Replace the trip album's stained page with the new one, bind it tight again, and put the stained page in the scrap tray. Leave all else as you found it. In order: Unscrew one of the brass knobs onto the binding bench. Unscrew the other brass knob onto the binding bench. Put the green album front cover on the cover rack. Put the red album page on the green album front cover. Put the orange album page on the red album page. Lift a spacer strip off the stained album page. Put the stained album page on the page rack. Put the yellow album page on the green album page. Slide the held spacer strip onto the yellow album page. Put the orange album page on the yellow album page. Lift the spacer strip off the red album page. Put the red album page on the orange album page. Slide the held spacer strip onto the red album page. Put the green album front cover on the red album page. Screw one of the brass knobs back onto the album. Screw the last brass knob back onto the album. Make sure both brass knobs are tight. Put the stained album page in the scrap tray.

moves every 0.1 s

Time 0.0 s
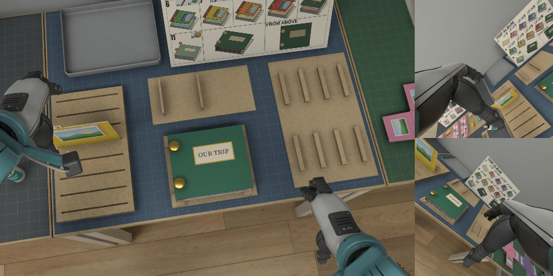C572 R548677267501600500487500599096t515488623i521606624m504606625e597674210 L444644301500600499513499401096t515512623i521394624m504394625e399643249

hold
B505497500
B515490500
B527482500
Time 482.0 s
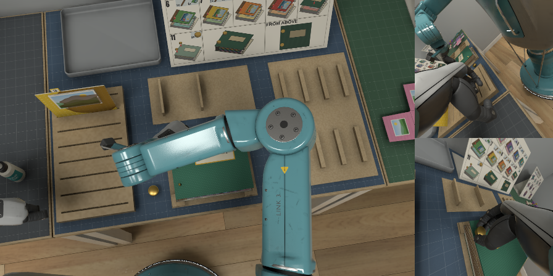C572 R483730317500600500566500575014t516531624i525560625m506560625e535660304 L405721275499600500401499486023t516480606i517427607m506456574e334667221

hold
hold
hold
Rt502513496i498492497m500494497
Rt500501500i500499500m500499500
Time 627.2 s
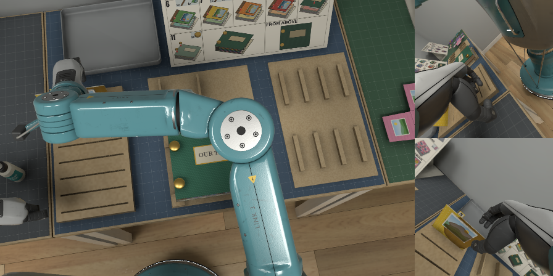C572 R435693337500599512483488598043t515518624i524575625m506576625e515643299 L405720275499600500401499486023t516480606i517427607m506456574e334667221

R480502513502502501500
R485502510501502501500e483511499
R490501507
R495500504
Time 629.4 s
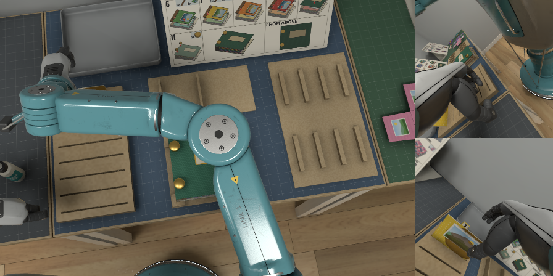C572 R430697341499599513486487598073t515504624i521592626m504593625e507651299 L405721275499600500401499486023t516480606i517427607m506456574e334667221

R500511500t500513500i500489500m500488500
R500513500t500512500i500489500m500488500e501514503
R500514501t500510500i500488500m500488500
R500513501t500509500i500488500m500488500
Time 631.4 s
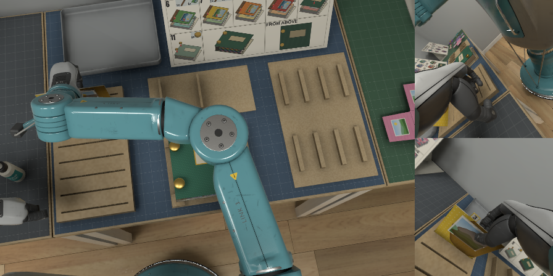C572 R430707342499599513486487598007t515535624i521557626m504558625e507659301 L405721275499600500401499486023t516480606i517427607m506456574e334667221

Ri500494500m500495500
Rt500505500i500495500m500495500
Rt500508498i500494498m500498499
Rt503525489i499484492m500493496
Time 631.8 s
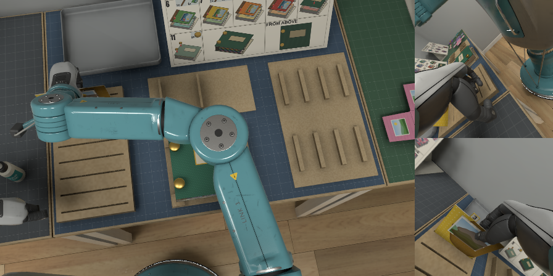C572 R430706342499599513486487598001t515538625i521553626m504554626e507659301 L405720275499600500401499486023t516480606i517427607m506456574e334667221

Rt505539477i498475485m501488492
Rt506542474i496472483m501486492
Rt506542474i495471483m501485492
Rt506541475
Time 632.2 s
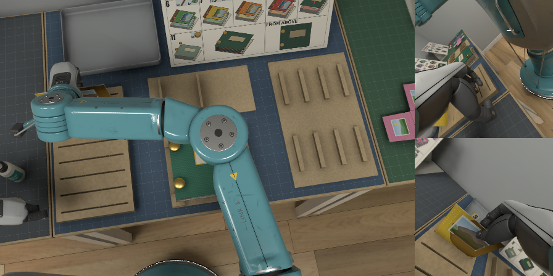C572 R430707342499599513486487598000t515541624i522553625m504554625e507659301 L405721275499600500401499486023t516480606i517427607m506456574e334667221

R500498500i497470483
R500496500
R500492500
R500488500
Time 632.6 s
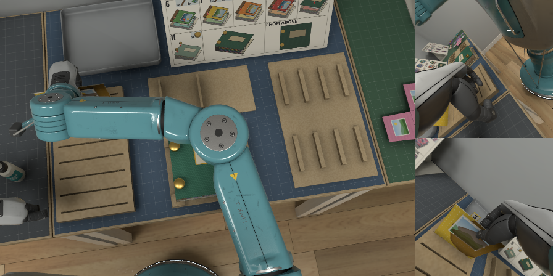C572 R430705342499599513486487598000t515540624i521553626m504554625e507658301 L405721275499600500401499486023t516480606i517427607m506456574e334667221

R500485500
R500483500
R500482501501500501500
R501484503505500501500
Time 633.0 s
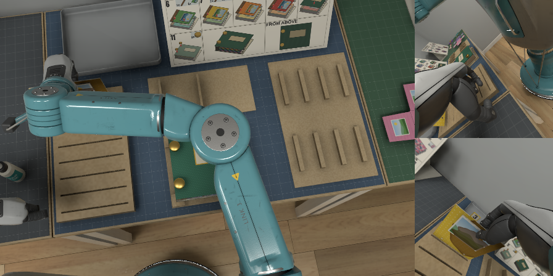C572 R430698342498599514486486598000t515540624i521553626m504554625e507655300 L405721275499600500401499486023t516480606i517427607m506456574e334667221

R503487507507500501500
R503490511508500501500
R504492515509500502500
R505495517510500502500
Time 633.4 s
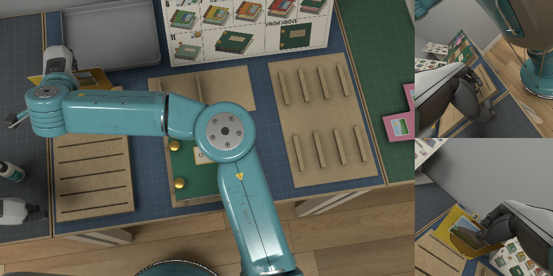C572 R431693347497597525486474596000t515540624i521553626m504554625e509653300 L405721275499600500401499486023t516480606i517427607m506456574e334667221

R506498518510500502500
R506501517509500501500
R506502517509500501500
R506504517510500502500
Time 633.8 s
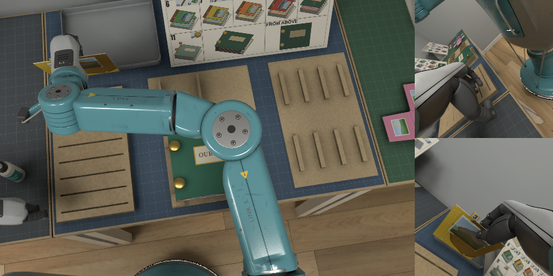C572 R433693355495592539487461591000t515540624i521553626m504554625e512655301 L405721275499600500401499486023t516480606i517427607m506456574e334667221

R506505517510500502500
R506506516509500502500
R507506517509500502500
R507507517509500501500e505506502
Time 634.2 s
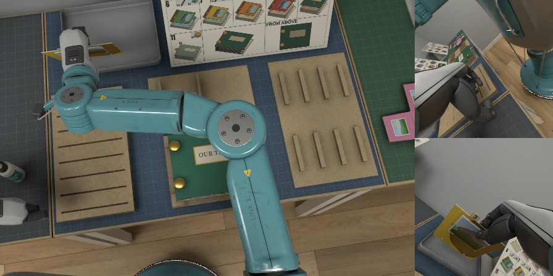C572 R436695363492586551488449585000t515540624i521553626m504554625e515658303 L405720275499600500401499486023t516480606i517427607m506456574e334667221

R507508518510500501500
R506507518510500502500
R505509517509499502500
R505511517509499501500
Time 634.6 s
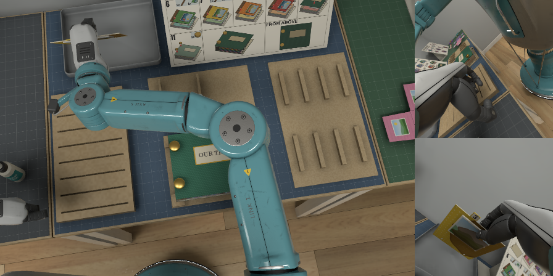C572 R439698371491578562489437577000t515540624i521553626m504554625e516662303 L405720275499600500401499486023t516480606i517427607m506456574e334668221

R504513518509500501500
R503514518508500502500e495514499
R503515517508500502500
R502516516508500501500
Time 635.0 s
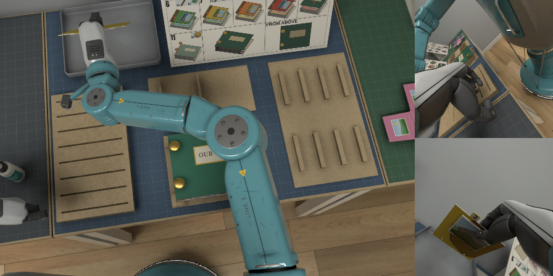C572 R440703379489569571490428569000t515541624i521553626m504554625e515668303 L405720275499600500401499486023t516480606i517427607m506456574e334667221

R502518515508500501500
R501515514507500501500
R501513512506500501500
R501511510505500501500
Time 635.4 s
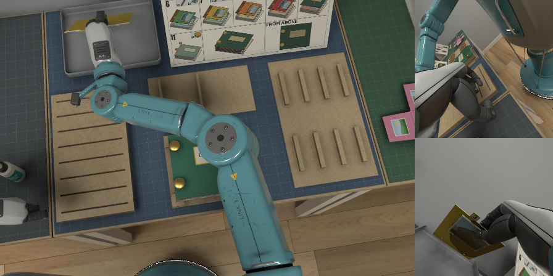C572 R441710385489562578491421561000t515541624i521553626m504554625e511676302 L405720275499600500401499486023t516480606i517427607m506456574e334667221

R501510508504500501500
R501507506503500501500e498513499
R500504503
R501502502
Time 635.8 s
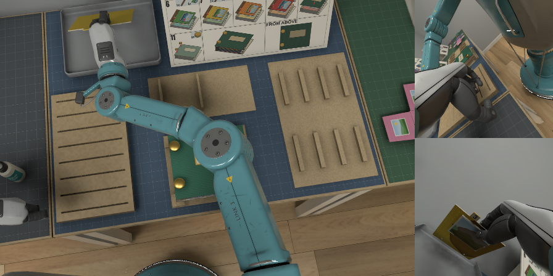C572 R441713388488558580492419558000t515541624i521553626m504554625e510681301 L405721275499600500401499486023t516480606i517427607m506456574e334668221

hold
hold
Rt508541475i497470482
hold
R500500501
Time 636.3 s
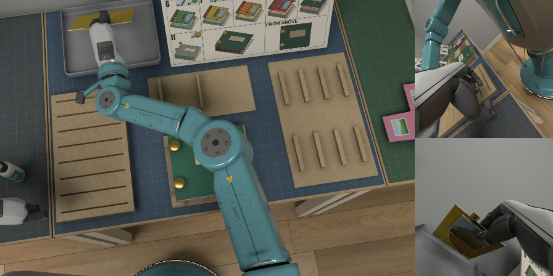C572 R441713388488558580492419558000t516540624i521553626m505554625e510681301 L405721275499600500401499486023t516480606i517427607m506456574e334668221

R499501503e499506498
R499502505
R500503507
R500504507e495509496
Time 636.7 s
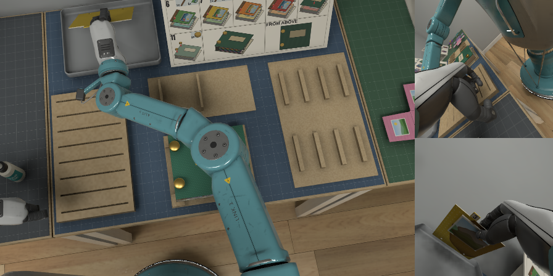C572 R441714390488558580492419558000t516540624i521553626m505554625e508683300 L405720275499600500401499486023t516480606i517427607m506456574e334668221

R499505506
R499506505
R500506505e495509496
R500507504
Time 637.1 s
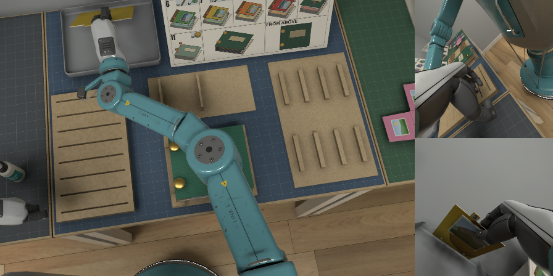C572 R441717393488558580492419558000t516540624i521553626m505554625e506687299 L405721275499600500401499486023t516480606i517427607m506456574e334667221

R500507502
R499505501
R500504501e499507497
hold
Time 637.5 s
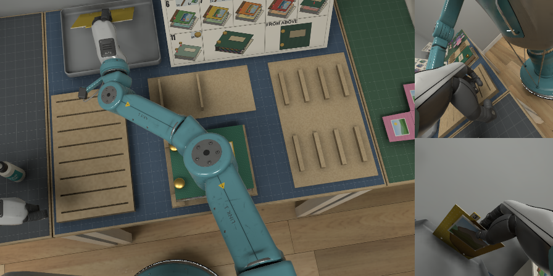C572 R441719393488558580492419558000t516540624i521553626m505554625e504690297 L405721275499600500401499486023t516480606i517427607m506456574e334668221

hold
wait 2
Rt505532483i497477487m500488493
Rt502512496i499492497m500496498
Rt500499500i500501500m501500500
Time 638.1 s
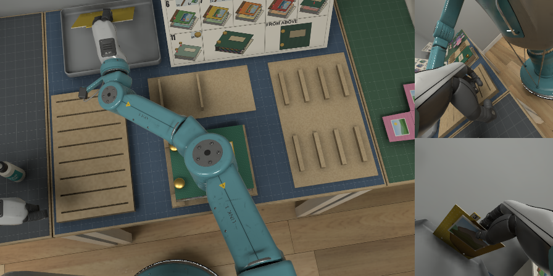C572 R441719393488558580492419558000t515540624i522553626m503554625e504690297 L405720275499600500401499486023t516480606i517427607m506456574e334668221

Rt500499500i500501500m501501500
Rt500499500i500502500m501502500
Rt500499500i500502500m500503500
Rt500495500i500507500m500506500
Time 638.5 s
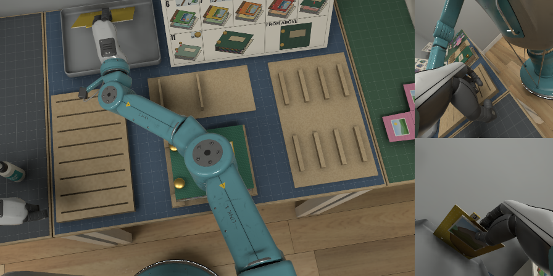C572 R441719393488558580492419558004t515537625i522556626m505556625e504690297 L405721275499600500401499486023t516480606i517427607m506456574e334668221

Rt500492500i500507500m500507500
Rt500494500m500505500
hold
hold
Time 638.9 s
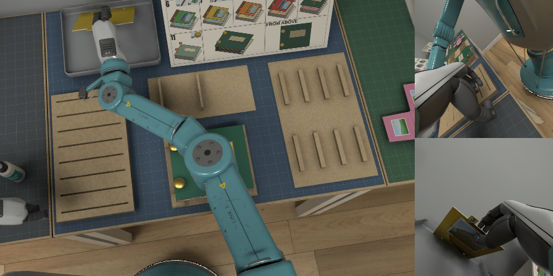C572 R441719393488558580492419558018t515530625i522563626m505563625e504690297 L405721275499600500401499486023t516480606i517427607m506456574e334668221

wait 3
R501500499
R501500498
R501500497499499500500e506504500
R500499497
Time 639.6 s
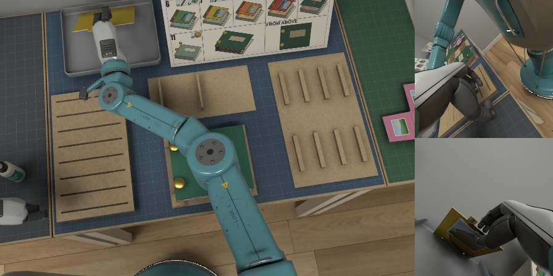C572 R441719392487559580491419558018t515530625i522563626m505563625e506691298 L405720275499600500401499486023t516480606i517427607m506456574e334667221

R501499497499500500500
R501499496
R501498496
R501498496
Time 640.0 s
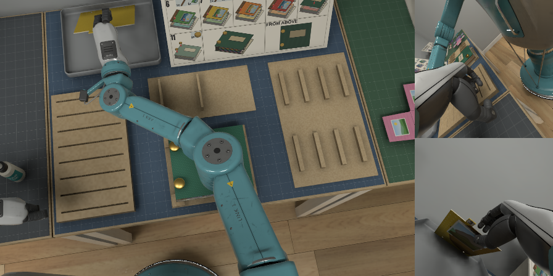C572 R441718391488559580491419559018t515530625i522563626m505563625e508691298 L405721275499600500401499486023t516480606i517427607m506456574e334667221

R501498497
R501499497
R501499497
hold
